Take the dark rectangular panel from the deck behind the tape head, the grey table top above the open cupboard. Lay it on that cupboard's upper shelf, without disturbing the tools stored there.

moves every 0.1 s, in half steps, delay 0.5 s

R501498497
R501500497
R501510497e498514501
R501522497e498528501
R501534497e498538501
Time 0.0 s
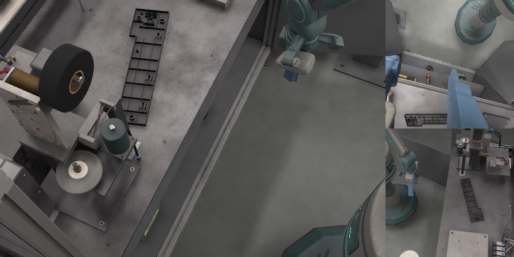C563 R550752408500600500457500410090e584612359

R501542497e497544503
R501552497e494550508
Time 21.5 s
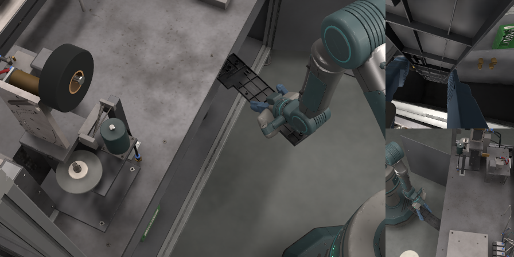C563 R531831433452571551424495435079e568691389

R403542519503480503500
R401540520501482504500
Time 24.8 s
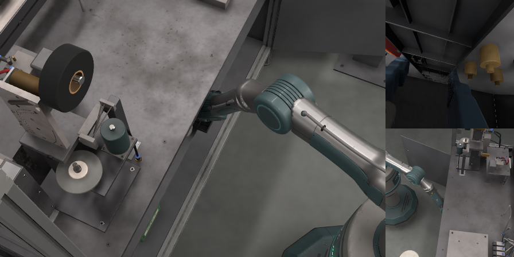C563 R461872450430565530457496410079e546756388

R485506507
R494506502
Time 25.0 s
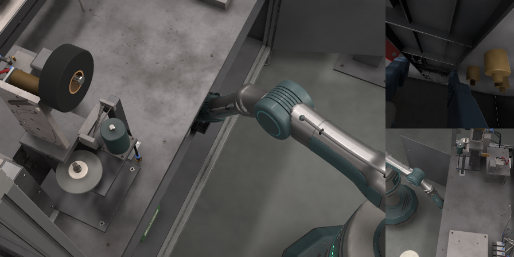C563 R459874452430564531457496410079e546761387

R500504500
hold
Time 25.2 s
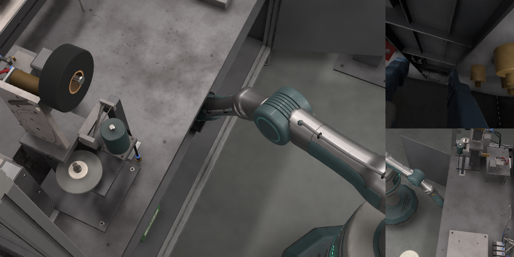C563 R455875454430564531457496410079e546767385

hold
R503502497500500500514
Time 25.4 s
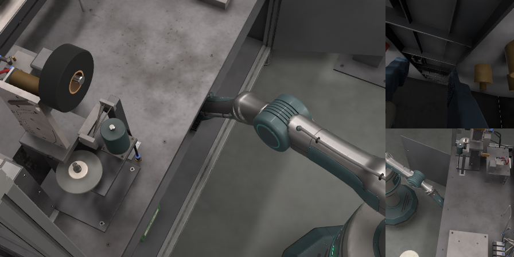C563 R452876455429564531457496410079e547772384

R503502497500500500507
R503502495
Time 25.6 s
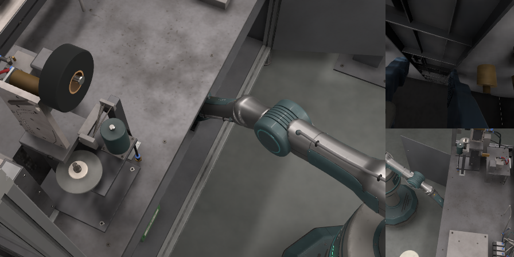C563 R452877456429564531457496410079e548774383

hold
R504500494
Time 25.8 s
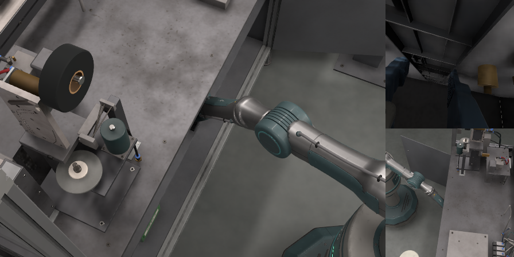C563 R452877456429564531457496410079e548774383

R509490489
R518480484
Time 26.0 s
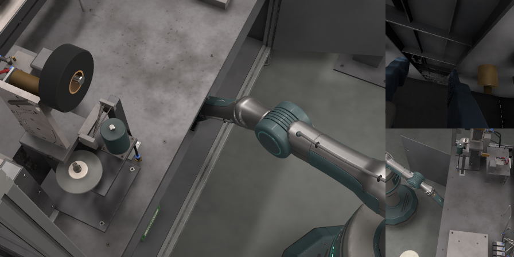C563 R452877456429564531457496410085e548775383

R527474480
R537474477
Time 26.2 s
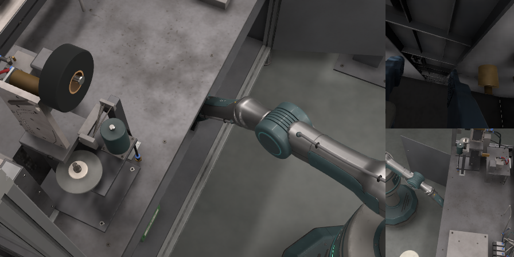C563 R452877456429564531457496410086e548775383

R548472472
R557468469500500500504
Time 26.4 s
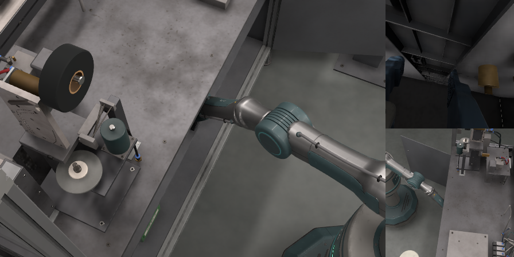C563 R452877456429564531457496410086e547772384

R565466466
R570464464
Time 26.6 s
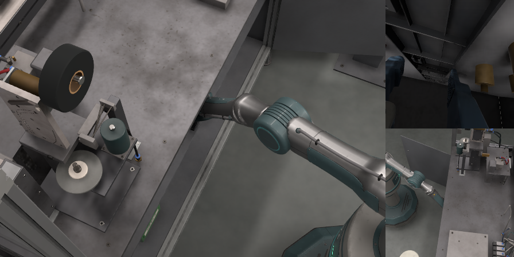C563 R454875454429564531457496410086e546765386

R578462462
R586460459
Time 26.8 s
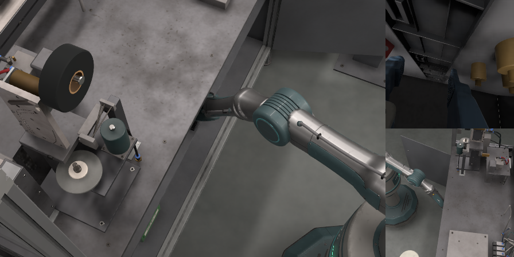C563 R458873452429563532457496410086e546756387

R589458456
R587458457
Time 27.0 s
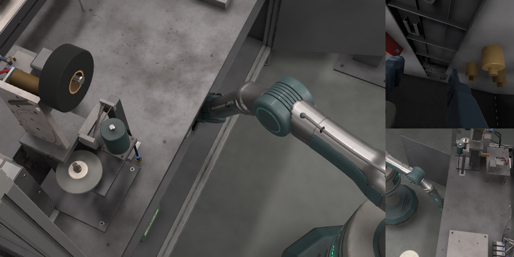C563 R465869449429563532456497410090e546747389

R583462458
R578466462
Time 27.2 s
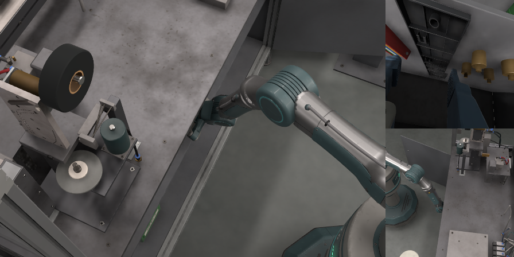C563 R473866445429563532456497410090e548739391

R561474469
R541480478
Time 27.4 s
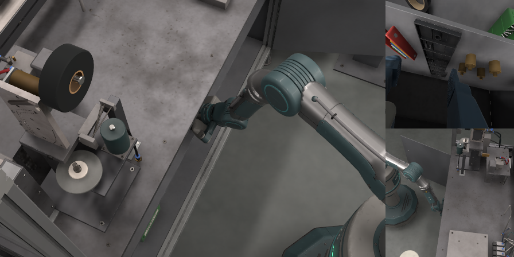C563 R482862441430563532456497410090e551731393

R521490487
hold
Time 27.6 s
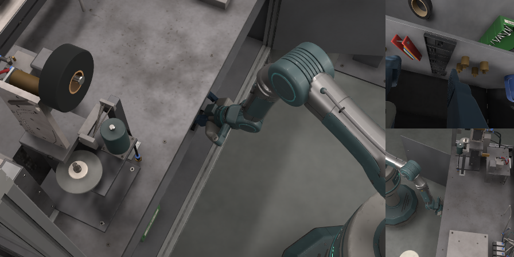C563 R491857436430563532456497410090e554724394

R501498497
hold
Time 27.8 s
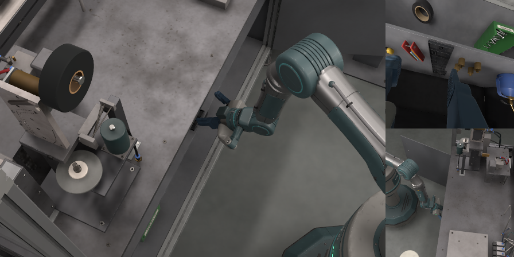C563 R500854432430563532456497410090e557720395

hold
hold
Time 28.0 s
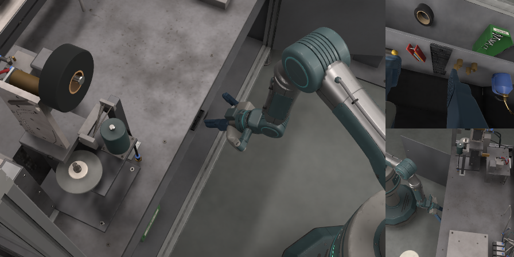C563 R503853431430563532456497410090e559718396

hold
hold
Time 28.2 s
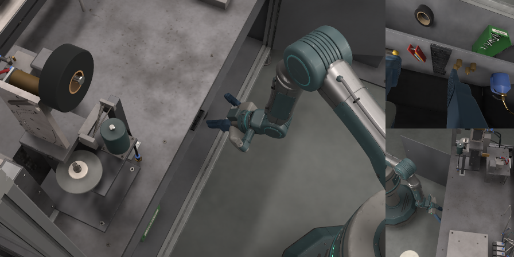C563 R504853430429563532457497410090e559719396

hold
hold
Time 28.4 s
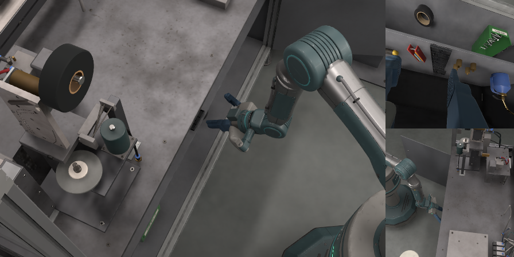C563 R504853430429563532457496410090e559719396

hold
hold
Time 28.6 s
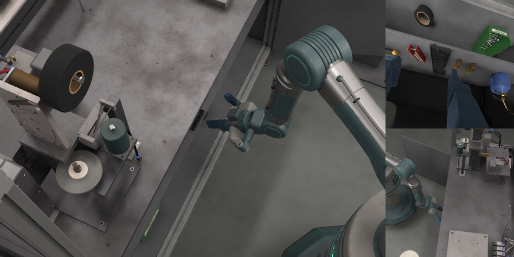C563 R504853430429564531457496410090e559719396

hold
hold
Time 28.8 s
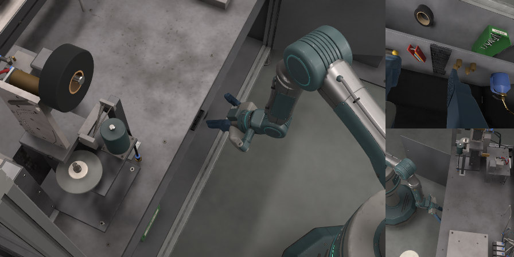C563 R504853430429564531457496410090e559719396

hold
hold
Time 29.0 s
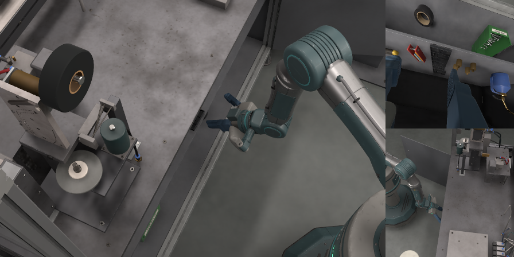C563 R504853430429564531457496410090e559719396

done
